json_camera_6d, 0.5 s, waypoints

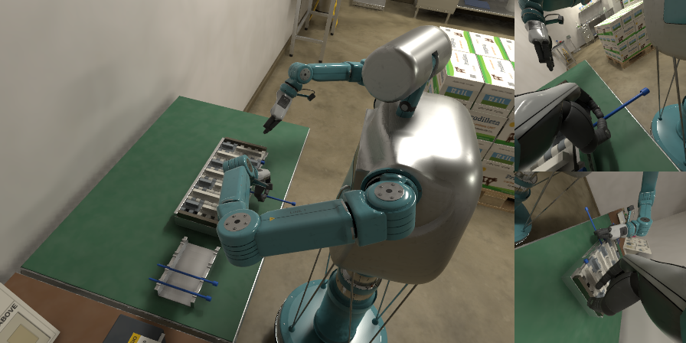R 37 -157 1347, -48 56 68, -30 62 -72, 11, tips 16 29 124, 15 65 126, 6 44 74. L 25 82 1209, 15 78 61, -32 62 -71, 0, tips 18 -37 106, 19 -52 108, 7 -45 64. Base. Camera 911, 8 -74 -67
{"right": {"position": [0.037, -0.157, 1.347], "rotation": [0.826, 0.547, 0.132, -0.298, 0.624, -0.723], "gripper": 0.011, "thumb": [0.016, 0.029, 0.124], "index": [0.015, 0.065, 0.126], "middle": [0.006, 0.044, 0.074]}, "left": {"position": [0.025, 0.082, 1.209], "rotation": [0.935, 0.088, -0.344, -0.321, 0.622, -0.714], "gripper": 0.000, "thumb": [0.018, -0.037, 0.106], "index": [0.019, -0.052, 0.108], "middle": [0.007, -0.045, 0.064]}, "base": [0.000, 0.000, 0.000]}

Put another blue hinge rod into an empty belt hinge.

{"right": {"position": [0.037, -0.156, 1.347], "rotation": [0.824, 0.552, 0.129, -0.302, 0.621, -0.723], "gripper": 0.011, "thumb": [0.015, 0.028, 0.124], "index": [0.015, 0.065, 0.125], "middle": [0.006, 0.044, 0.073]}, "left": {"position": [0.013, 0.079, 1.211], "rotation": [0.935, 0.090, -0.344, -0.322, 0.622, -0.713], "gripper": 0.001, "thumb": [0.019, -0.043, 0.103], "index": [0.020, -0.046, 0.105], "middle": [0.007, -0.045, 0.064]}, "base": [0.000, 0.000, 0.000]}
